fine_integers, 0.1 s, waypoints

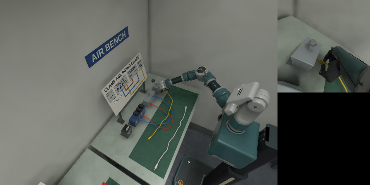R 608 -384 30, 13 0 -99, -3 -100 0, 1, tips 18 35 105, 19 56 108, 6 45 62, -10 43 56, -22 41 51. Base. Camera 225 516 1081, 41 -54 -74, -84 -55 -7
60808,-38388,3043,-31334,455,-2009,54,1797,3501,10545,1862,5576,10750,645,4534,6232,-1000,4313,5591,-2157,4146,5124,0,0,0

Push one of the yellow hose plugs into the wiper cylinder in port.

61455,-38246,3046,-31344,574,-2022,0,1977,5356,9491,2363,3784,9457,647,4453,6288,-1014,4344,5564,-2084,4059,5205,-29,34,1
